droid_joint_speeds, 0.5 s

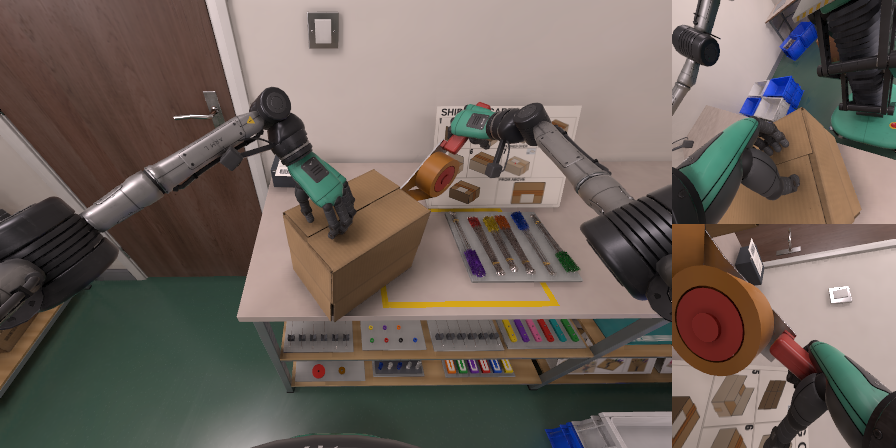R joints 68 26 -44 29 95 -35 -103, 772 -329 1049, 68 -23 -69, 47 86 18, 50, tips 6 -25 116, 20 41 65, 5 38 66, -8 32 62, -19 32 89. L joints 67 23 -62 75 -81 92 98, 465 27 1040, 6 -3 -100, 62 78 2, 44, tips 15 -17 124, 21 -76 126, 4 -76 125, -13 -77 121, -28 -79 109. Torso joints 373. Base. Head 0 45. Camera 91 0 1432, 69 0 -72, 0 -100 0

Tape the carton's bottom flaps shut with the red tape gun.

[-0.07, 0.07, -0.06, 0.20, -0.07, 0.03, 0.19, 0.47, 0.000, 0.000, 0.000, 0.000, 0.000, 0.000, 0.000, 0.000, 0.000, 0.000, 0.000, 0.000, 0.000, 0.000, 0.000, 0.00, 0.00, 0.00, 0.01, 0.00, 0.00, 0.00, 0.58, 0.000, -0.002, 0.000, 0.000, -0.001, -0.002, 0.000, 0.000, 0.000, 0.000, 0.000, 0.000, 0.000, 0.000, 0.000, 0.000, 0.000, 0.000, 0.000, 0.00, 0.00]
